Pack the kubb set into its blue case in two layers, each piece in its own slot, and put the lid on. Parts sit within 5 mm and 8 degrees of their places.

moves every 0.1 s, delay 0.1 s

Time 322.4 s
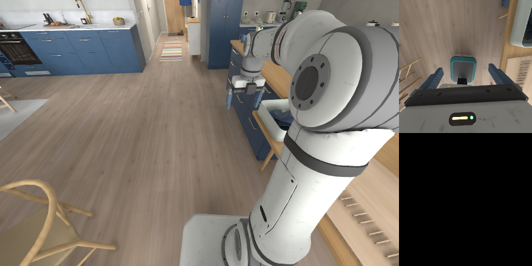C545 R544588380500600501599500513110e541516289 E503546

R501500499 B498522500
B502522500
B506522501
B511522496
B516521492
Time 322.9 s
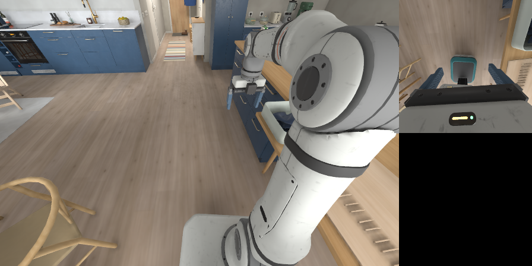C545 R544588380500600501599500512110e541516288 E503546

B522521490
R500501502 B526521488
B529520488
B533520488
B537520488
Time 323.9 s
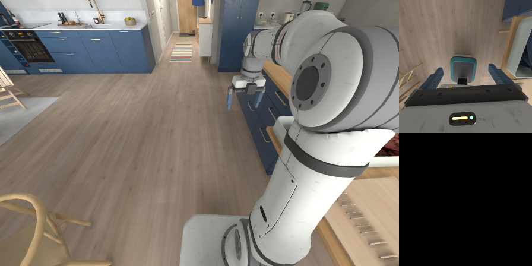C545 R544588380500600501599500512110e541516288 E503546

B552516490
B553516490
B554515490
B555515490
B555514490
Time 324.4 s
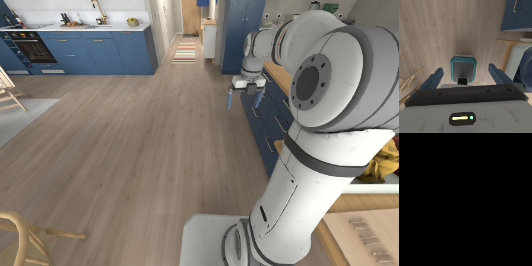C545 R544588380500600501599500512110e541516288 E503546

B554513490
R501499499 B553513490
B551513490
R500500500 B549512490
B548512489
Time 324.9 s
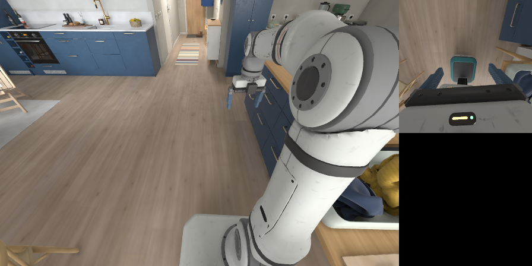C545 R544588380500600501599500512110e541516288 E503546

B546512489
B542511489
B539511488
B536511488
B533511487
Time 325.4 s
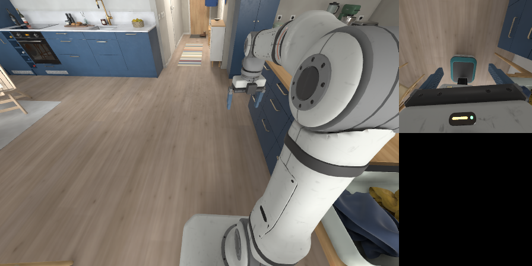C545 R544588380500600501599500512110e541516288 E503546

B528511486
B524511486
B520511485
B515511484
B510511484
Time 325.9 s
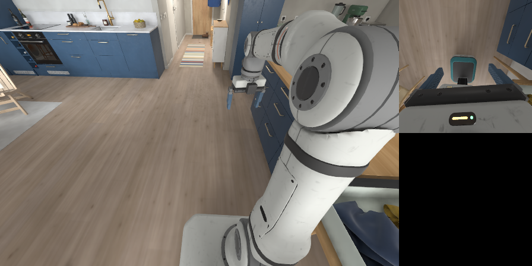C545 R544588380500600500599500512110e541516288 E503546

B506511484
hold
hold
hold
hold
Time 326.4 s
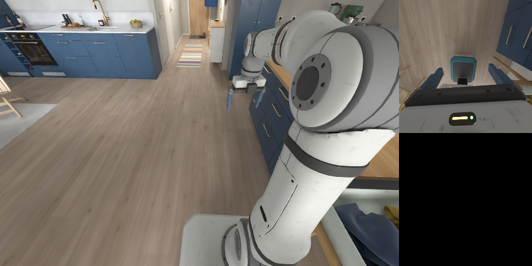C545 R544588380500600501599500512110e541516288 E503546

hold
hold
hold
B500500500
B501500500
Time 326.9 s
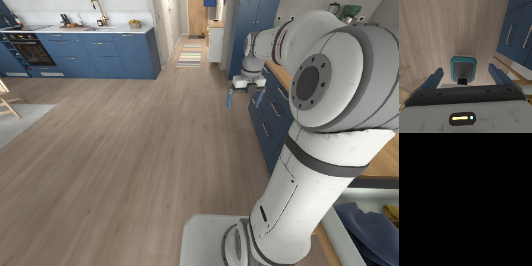C545 R544588380500600501599500512110e541516288 E503546

B504500500
B507500500
B510500500
B513500500
B516500500
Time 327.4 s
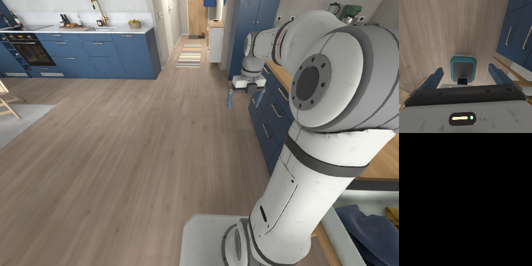C545 R544588380500600501599500512110e541516288 E503546

B519500501
B523500501
B526500501
B528500500
B530500499
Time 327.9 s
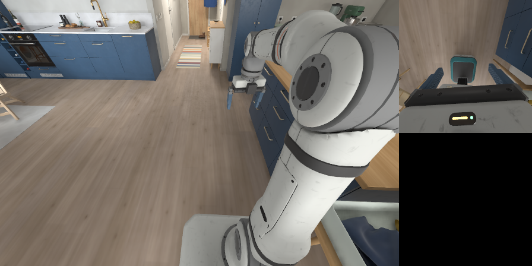C545 R544588380500600501599500512110e541516288 E503546

B533500499
B536500499
B539500499
B541500499
B543500500
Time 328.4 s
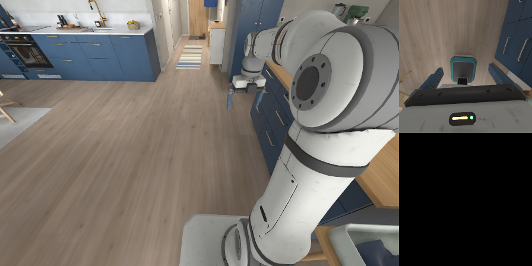C545 R544588380500600501599500512110e541516288 E503546

B545500500
B546500500
B548500501
B550500501
B552500501
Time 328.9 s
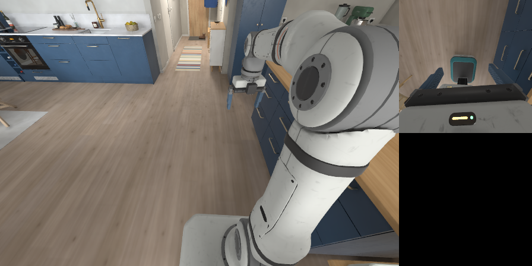C545 R544588380500600501599500512110e541516288 E503546

B553500501
B554500501
B555500501
B556500501
B556500502
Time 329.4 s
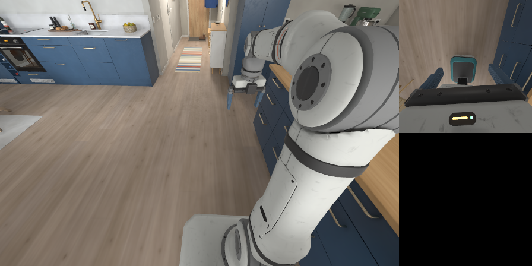C545 R544588380500600501599500512110e541516288 E503546

B557500502
B557500501
B557501501
B557501501
B558501499
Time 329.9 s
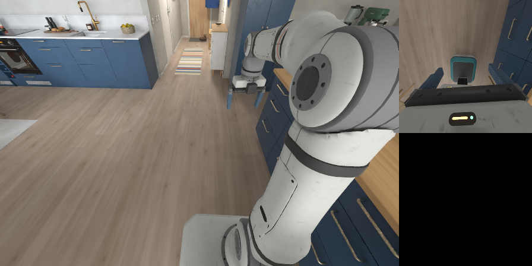C545 R544588380500600501599500512110e541516288 E503546

B557501499
B556500499
B555500498
B554500498
B553500499
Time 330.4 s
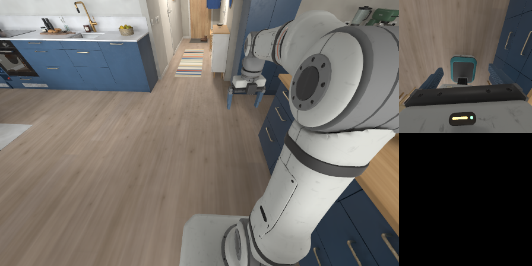C545 R544588380500600501599500512110e541516288 E503546

B552500499
B551500499
B549500500
B547500500
B545500500
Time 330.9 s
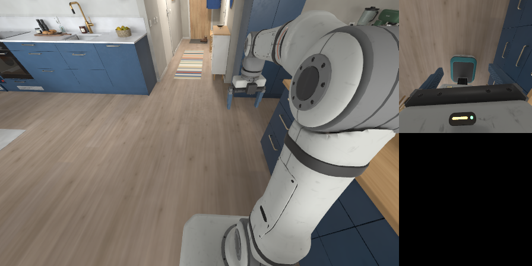C545 R544588380500600501599500512110e541516288 E503546

B543500500
B542500501
B539500501
B536500501
B534500501
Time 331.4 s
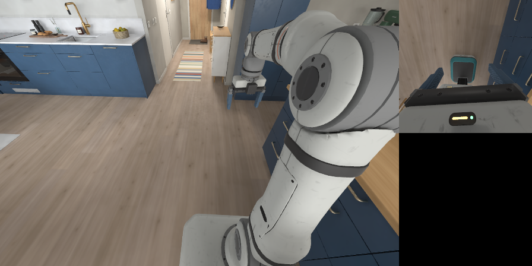C545 R544588380500600500599500512110e541516288 E503546

B532500501
B529500501
B526500501
B523501501
B520501501
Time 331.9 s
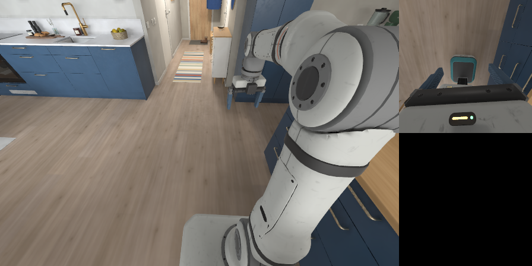C545 R544588380500600501599500512110e541516288 E503546

B518501501
B515501500
B511501500
B508501500
B505501500
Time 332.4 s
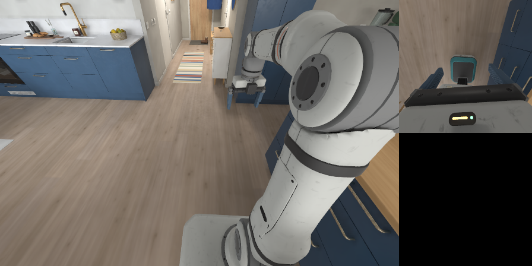C545 R544588380500600500599500512110e541516288 E503546

hold
B502501500
B504501500
B507501500
B511501501
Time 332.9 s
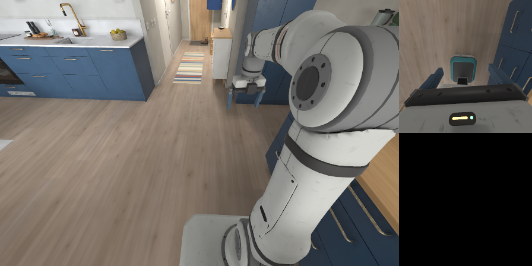C545 R544588380500600501599500512110e541516288 E503546

B514501501
B517501501
B520501500
B523501499
B526501498
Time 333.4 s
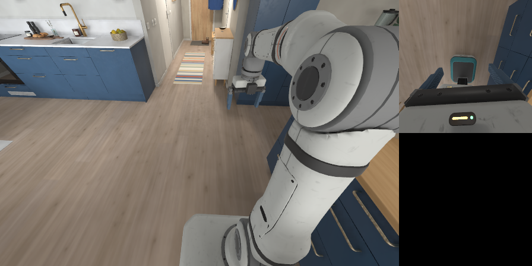C545 R544588380500600501599500512110e541516288 E503546

B528501497
B531501496
B534501496
B537501496
B539501496
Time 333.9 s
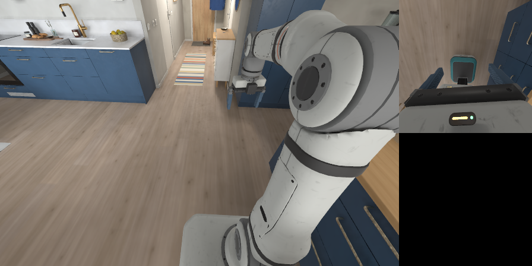C545 R544588380500600501599500512110e541516288 E503546

B541500496
B543500496
B545500496
B547500497
B549500497
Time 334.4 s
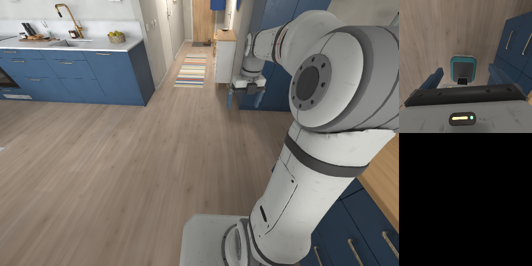C545 R544588380500600501599500512110e541516288 E503546

B551500498
B552500499
B553500499
B555500499
B556500500
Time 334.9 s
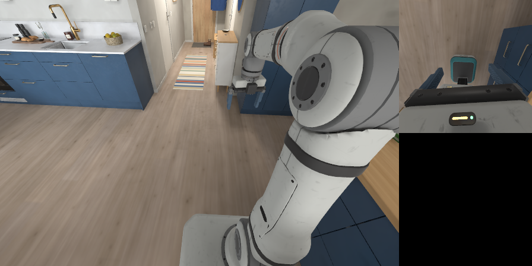C545 R544588380500600501599500512110e541516288 E503546

B556500500
B556500500
B557500500
B557500501
B557500501
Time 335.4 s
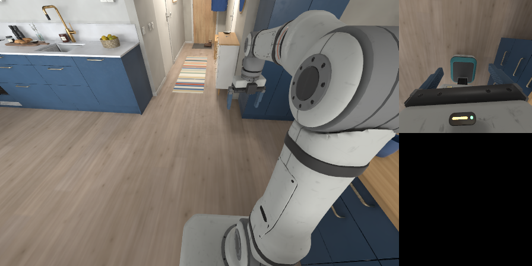C545 R544588380500600501599500512110e541516288 E503546

B557500501
B557500501
B556500501
B555500501
B555500501
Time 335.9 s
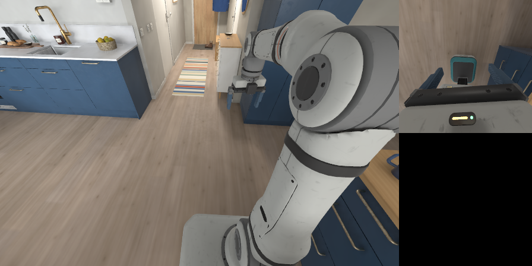C545 R544588380500600501599500512110e541516288 E503546

B554501502
B553501502
B551501500
B550501499
B548501499
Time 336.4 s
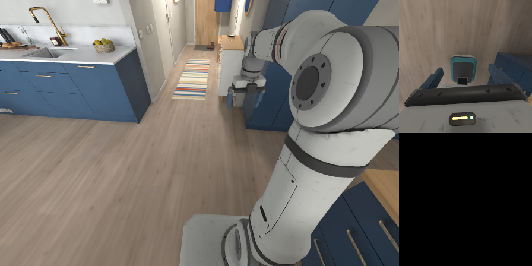C545 R544588380500600501599500512110e541516288 E503546

B546501498
B544501497
B543501496
B540501496
B537501496
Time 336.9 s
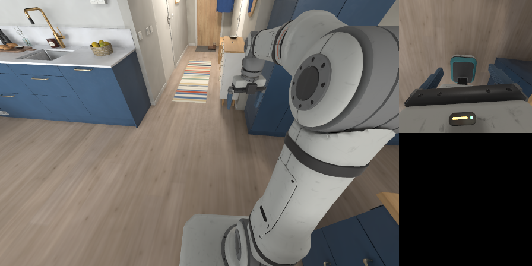C545 R544588380500600501599500512110e541516288 E503546

B535501495
B533501495
B530501495
B527501495
B525501495
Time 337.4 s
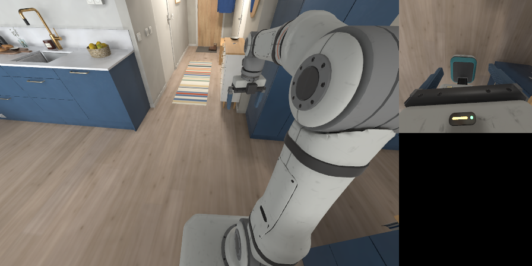C545 R544588380500600500599500512110e541516288 E503546

B522501495
B519500496
B515500496
B512500496
B510500496
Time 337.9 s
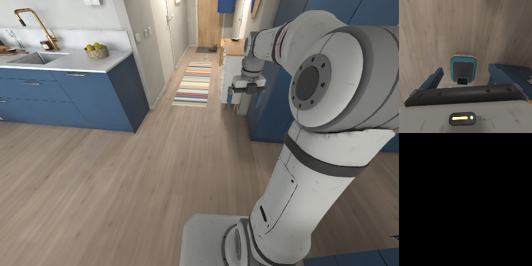C545 R544588380500600500599500512110e541516288 E503546

B507500496
hold
B501500495
B503500494
B506500490
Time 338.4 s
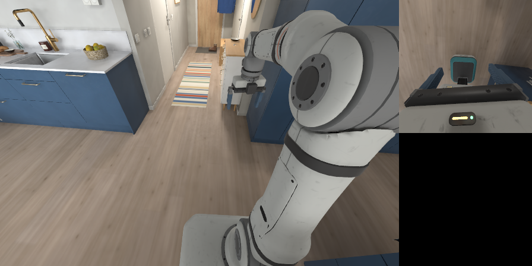C545 R544588380500600501599500512110e541516288 E503546

B509500486
B512500482
B515500478
B518499473
R501500500 B521499468
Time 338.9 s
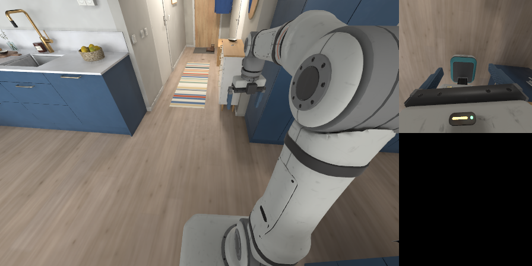C545 R544588380500600501599500512110e541516288 E503546

B523498464
B526498460
B529497457
B532496454
B535495451
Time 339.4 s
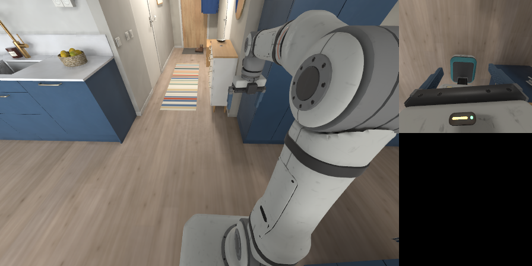C545 R544588380500600501599500512110e541516288 E503546

B538495451
R501501501 B540494452
B541494452
B543493452
B545492452
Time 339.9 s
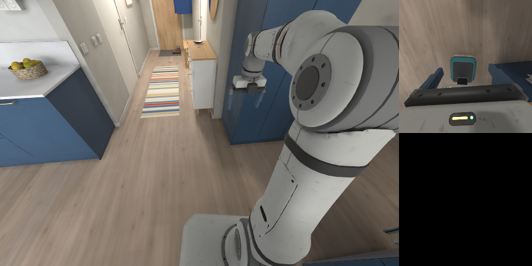C545 R545588380500600501599500512110e541516288 E503546

B548491454
B549491456
B551491457
B552490456
B554490455
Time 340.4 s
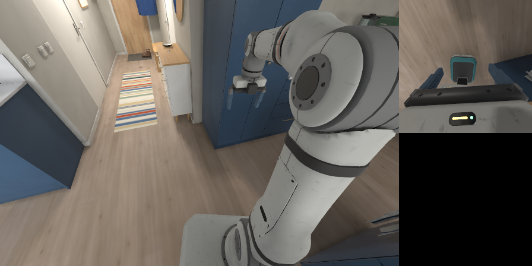C545 R545588380500600501599500512110e541516288 E503546

B555489455
B556488452
B557488450
B558487448
B560485446
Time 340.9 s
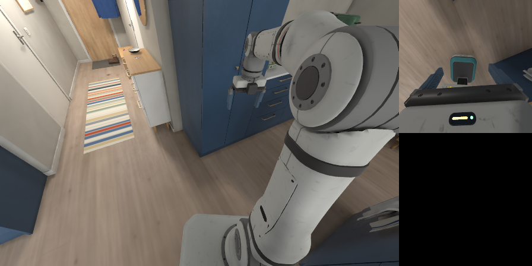C545 R545588380500600501599500512110e541516288 E503546

B560485446
B561484446
B561482446
B561482447
B560481449
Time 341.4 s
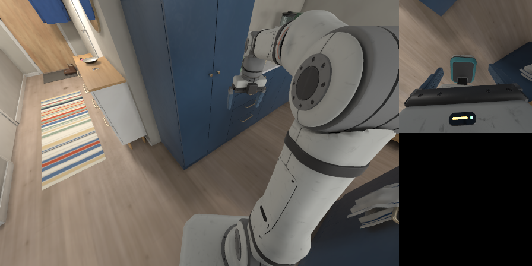C545 R545588380500600501599500512110e541516288 E503546

B560480453
B559479452
B557479451
B556478454
B555477454
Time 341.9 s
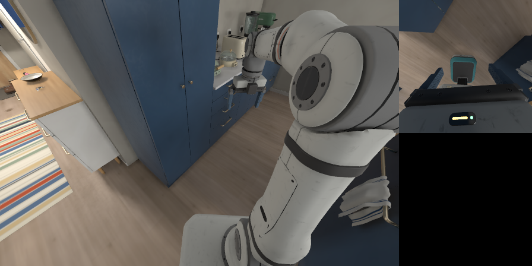C545 R545588380500600501599500512110e541516288 E503546

B553476453
B552475453
B550474456
B548473457
B546472460
